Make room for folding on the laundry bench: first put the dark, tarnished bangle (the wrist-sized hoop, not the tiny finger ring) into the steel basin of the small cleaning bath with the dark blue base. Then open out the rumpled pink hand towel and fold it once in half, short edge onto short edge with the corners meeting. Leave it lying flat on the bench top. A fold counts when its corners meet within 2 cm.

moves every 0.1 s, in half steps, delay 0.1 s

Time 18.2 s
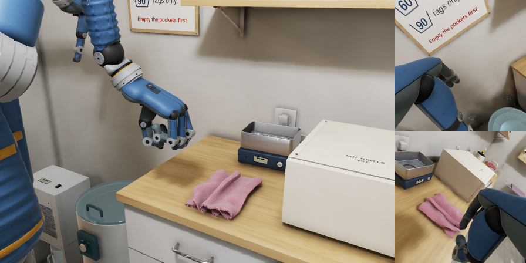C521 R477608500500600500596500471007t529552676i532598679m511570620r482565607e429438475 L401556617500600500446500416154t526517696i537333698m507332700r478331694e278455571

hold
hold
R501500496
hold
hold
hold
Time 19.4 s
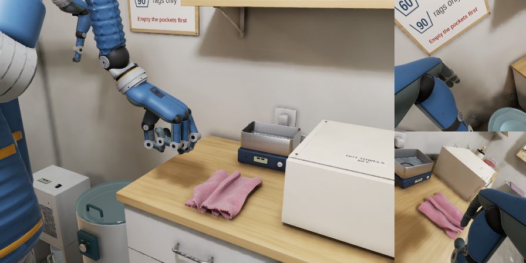C521 R482613501501600499594499466021t529542676i531608679m511570620r482565607e433444481 L400556617500600500446500416154t526517696i537333698m507332700r478331694e278455571

R582588532499524496500
R588592534498526493500
R586594533500526494500 L499496496
R577592528500522494500e564616562
R564590524500518494500
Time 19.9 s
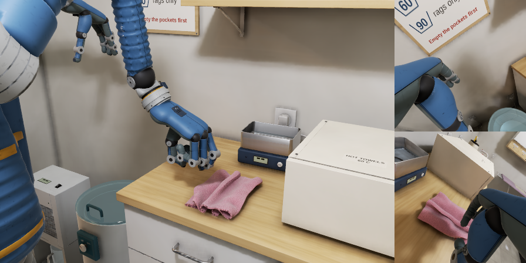C521 R498631508502600497587497451022t529542676i531608679m511570620r482565607e448463493 L401556617500600500446500416154t526517696i537333698m507332700r478331694e277454571

R544578515502512494500
R523568508
R510556501
R503544499
R501528498
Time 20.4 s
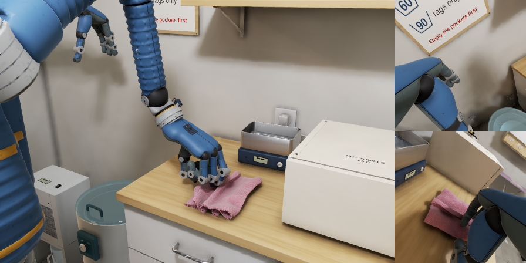C521 R503644510504600497584495446022t529542676i531608679m511570620r482565607e452476500 L401556617500600500446500416154t526517696i537333698m507332700r478331694e277454571

hold
R499506497
hold
hold
hold
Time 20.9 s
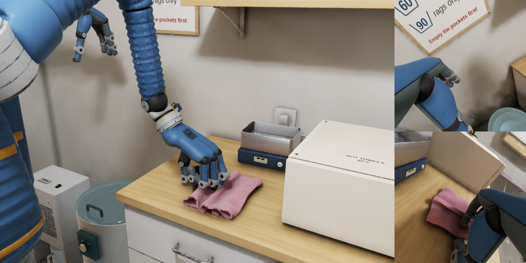C521 R504646510505600497584494446022t529542676i531608678m511570620r482565607e451478501 L401556617500600500446500416154t526517696i537333698m507332700r478331694e277455571

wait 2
Rt500508500i500495500
hold
Ri500495500
Rt500501500i500495500
hold
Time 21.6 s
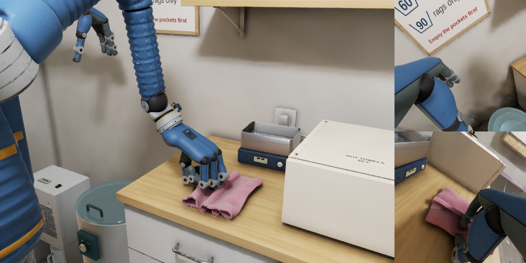C521 R504646510505600497584494446012t529550676i531603678m511570620r482565607e451478501 L401556617500600500446500416154t526517696i537333698m507332700r478331694e277455571

Rt500501500i500496500
Rt500502500i500496501
Rt500503500i500496501
Rt500503500i500495500
Rt500504500i500495500
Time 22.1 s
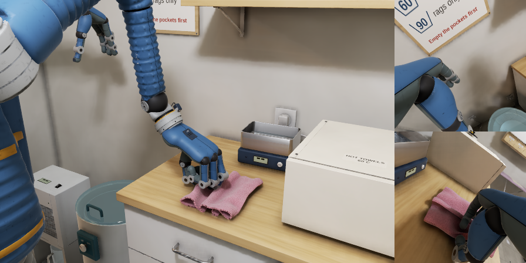C521 R504646510505600497584494446007t529551676i532598679m511570620r482565607e451478501 L401556617500600500446500416154t526517696i537333698m507332700r478331694e277455571

Ri500495500
Rt500504500i500500499
Rt501504499i500501499
Rt501505499i500501500
hold
Rt500504499
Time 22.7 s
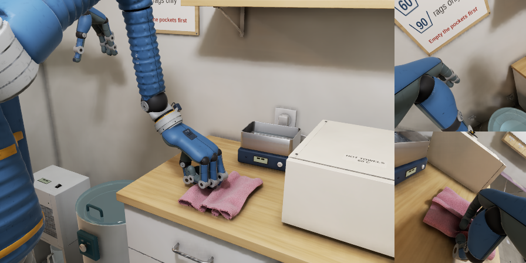C521 R503646510505600497584495446002t529556676i532597678m511570620r482565607e451478501 L401556617500600500446500416154t526517696i537333698m507332700r478331694e277455571

Rt500502499i500497499m500500499r500500499
Rt501504498i501493498m500499495r500500495
Rt502508496i502490496
Rm500499495r500500495
Rt501507498i501493498m500500495r500500495
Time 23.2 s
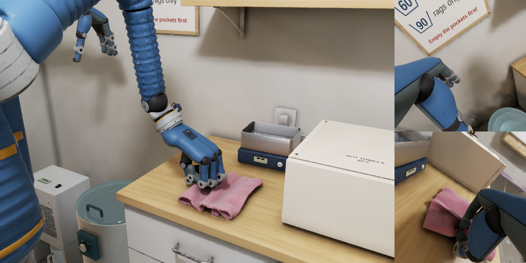C521 R504646510505600497584495446000t530561674i533591676m511569614r482565602e451478501 L401556617500600500446500416154t526517696i537333698m507332700r478331694e277455571

Ri501494498m500500495
Rt500507498m500500495r500501496
Rt500508497i501493497m500500495r500501496
Rm500500495r500501496
Rm500500495r500501496
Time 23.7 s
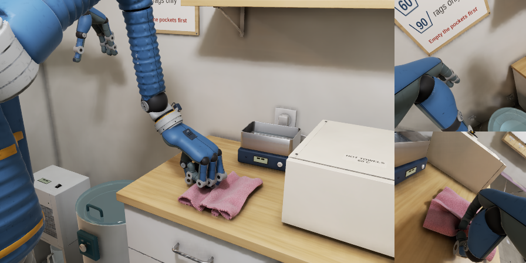C521 R503646510505600498584495446000t530562675i533591677m511570606r481566594e451478501 L401556617500600500446500416154t526517696i537333698m507332700r478331694e277455571

Ri501492497m500501496r500501496
Rm500502497r500502497
hold
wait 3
R498494499
R494480500
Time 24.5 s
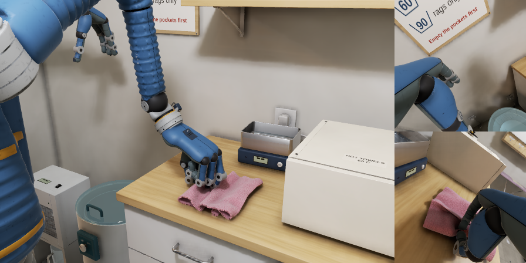C521 R504646510505600498584495446000t530562675i533590677m511572601r481569590e451478501 L401556617500600500446500416154t526517696i537333698m507332700r478331694e277455571

R489462502e499480489
R483444507e496464482
R477430511t500508497e493454477
R469422517e490448473
R461420523e488448473
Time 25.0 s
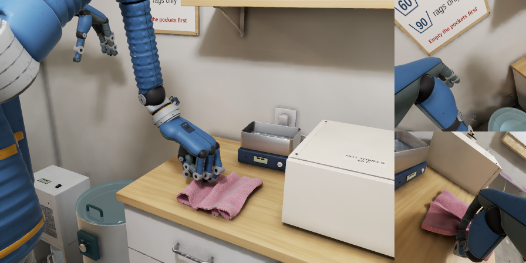C521 R501638512505600498584495446000t530562675i533590677m511572601r481569590e448470497 L401556617500600500446500416154t526517696i537333698m507332700r478331694e277454571

R451420528i501492497e486450472
R447420531e484454473
R444422534t500508497e483458475
R447428531t501509496e484464478
R456440525
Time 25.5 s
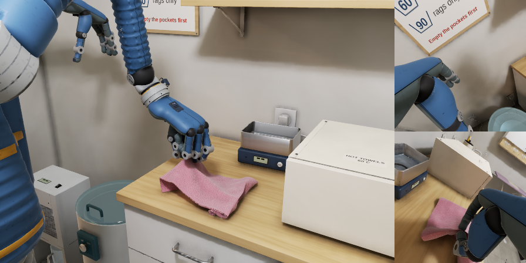C521 R492624518505600498584494446000t530562675i533590677m511572601r481569590e443459492 L401556617500600500446500416154t526517696i537333698m507332700r478331694e278454571

R466454518
R479472512
hold
hold
R501496498
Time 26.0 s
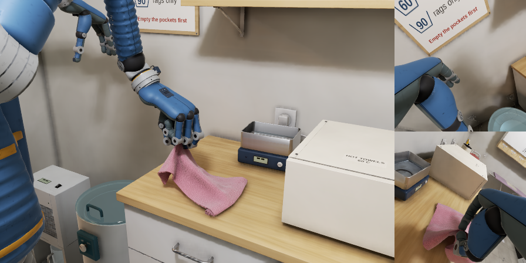C521 R486617521505600497584494446000t530562675i533590677m511572601r481569590e441455490 L401556617500600500446500416154t526517696i537333698m507332700r478331694e278454571

hold
hold
hold
hold
hold
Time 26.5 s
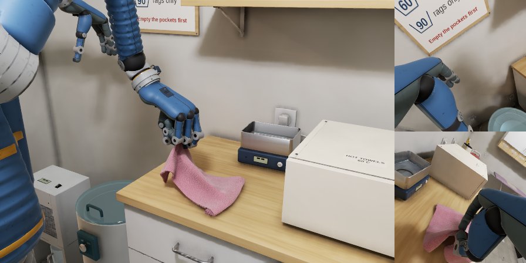C521 R486617521504600498584495446000t530562675i533590677m511572601r481569590e441455489 L401556617500600500446500416154t526517696i537333698m507332700r478331694e277454571

hold
hold
hold
hold
hold
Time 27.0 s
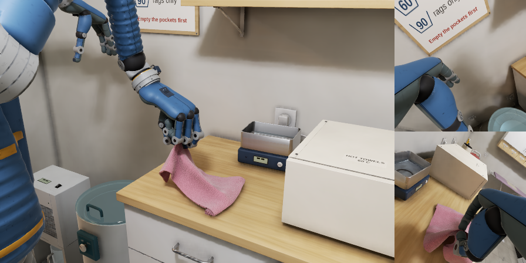C521 R486617521505600498584495446000t530562675i533590677m511572601r481569590e441455489 L401556617500600500446500416154t526517696i537333698m507332700r478331694e277454571

hold
hold
hold
hold
hold
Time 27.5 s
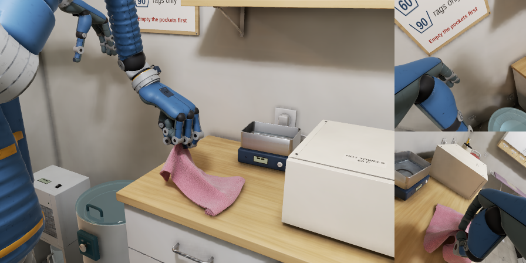C521 R486617521505600498584495446000t530562675i533590677m511572601r481569590e441455489 L401556617500600500446500416154t526517696i537333698m507332700r478331694e277454571

hold
hold
hold
hold
hold
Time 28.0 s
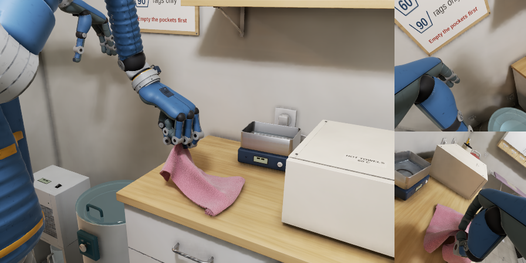C521 R486617521505600498584495446000t530562675i533590677m511572601r481569590e441455489 L401556617500600500446500416154t526517696i537333698m507332700r478331694e277454571

hold
hold
hold
hold
hold
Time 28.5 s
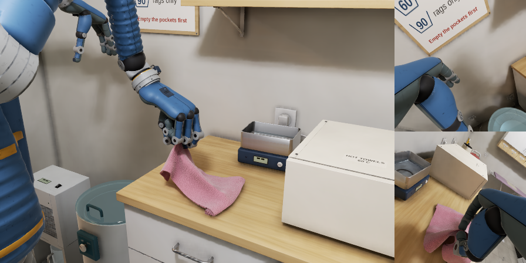C521 R486617521505600498584495446000t530562675i533590677m511572601r481569590e441455489 L401556617500600500446500416154t526517696i537333698m507332700r478331694e277454571

hold
hold
hold
hold
hold
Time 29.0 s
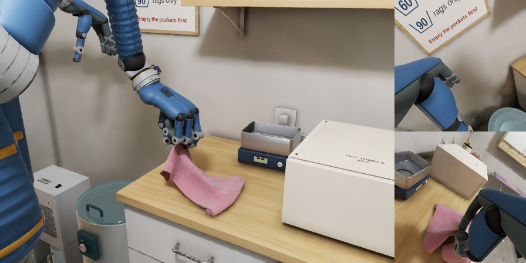C521 R486617521505600498584495446000t530562675i533590677m511572601r481569590e441455489 L401556617500600500446500416154t526517696i537333698m507332700r478331694e277454571

hold
hold
hold
hold
hold
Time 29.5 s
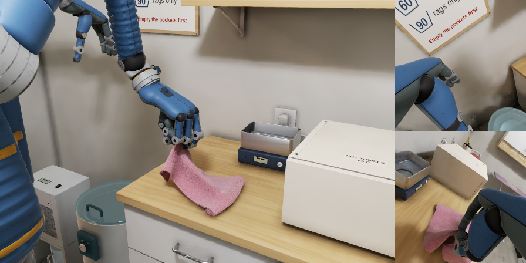C521 R486617521505600498584495446000t530562675i533590677m511572601r481569590e441455489 L401556617500600500446500416154t526517696i537333698m507332700r478331694e277454571

hold
hold
hold
hold
hold
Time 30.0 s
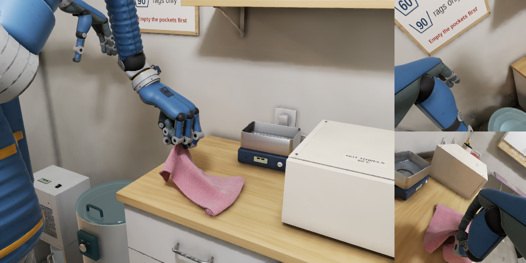C521 R486617521505600498584495446000t530562675i533590677m511572601r481569590e441455489 L401556617500600500446500416154t526517696i537333698m507332700r478331694e277454571

hold
hold
hold
hold
R499498497
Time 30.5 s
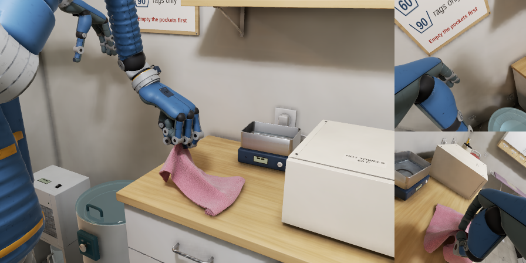C521 R486617521505600498584495446000t530562675i533590677m511572601r481569590e441455489 L401556617500600500446500416154t526517696i537333698m507332700r478331694e277454571

R493498502503500505500
R485498508506500513500
R474500514514500522500
R464500519519500530500
R456502525523500537500
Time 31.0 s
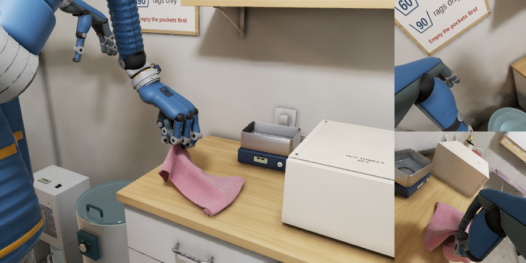C521 R484617523498600501584502446000t530562675i533590677m511572601r481569590e447453485 L401556617500600500446500416154t526517696i537333698m507332700r478331694e277454571

R450502530526500541500e599496438
R447504533528500543500e606504437
R446504535528500543500
R447502533526500542500
R452502530525500540500
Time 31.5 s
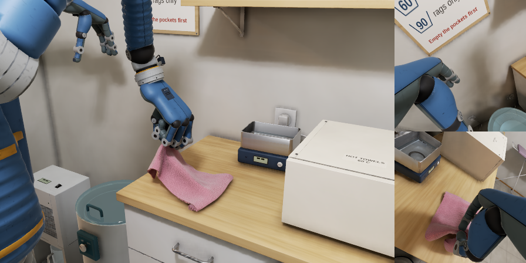C521 R473618530473595517580532449000t530562676i533589677m511572601r481569590e464452473 L401556617500600500446500416154t526517696i537333698m507332700r478331694e277454571

R461502523521500532500
R471500518517500525500
R480500508
hold
R494498500
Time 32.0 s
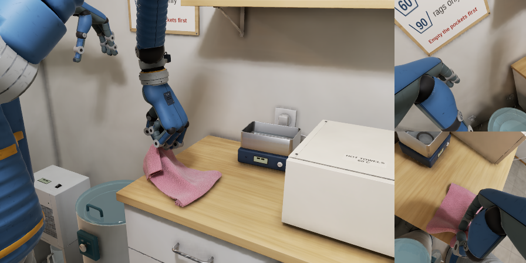C521 R465618535457586528572551454000t530562676i533589677m511572601r481569590e476455466 L401556617500600500446500416154t526517696i537333698m507332700r478331694e277454571

hold
hold
hold
hold
hold
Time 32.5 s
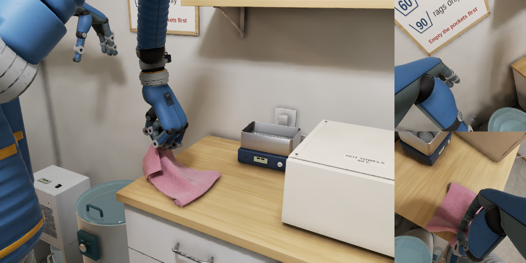C521 R465618535456585528572552454000t530562676i533589677m511572601r481569590e476455465 L401556617500600500446500416154t526517696i537333698m507332700r478331694e277454571

hold
hold
hold
hold
hold
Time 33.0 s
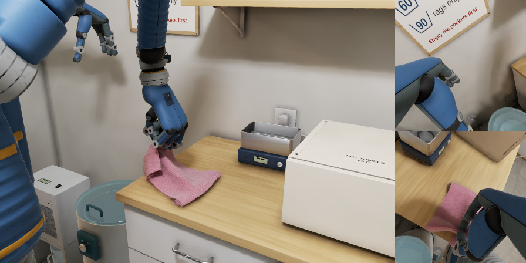C521 R465618535456585528572552454000t530562676i533589677m511572601r481569590e476455465 L401556617500600500446500416154t526517696i537333698m507332700r478331694e277454571

hold
hold
hold
hold
hold
hold
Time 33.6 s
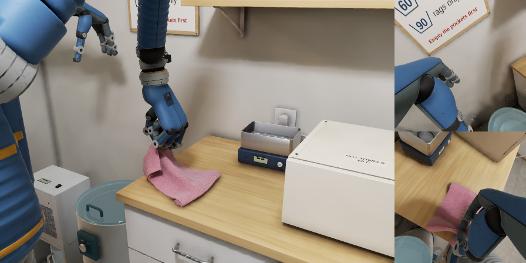C521 R465618535456585528572552454000t530562676i533589677m511572601r481569590e476455465 L401556617500600500446500416154t526517696i537333698m507332700r478331694e277454571

R485494508
R469492517
R447488533e475510538
R428486545e463510549
R414482553e454510554
R406480559e454512554
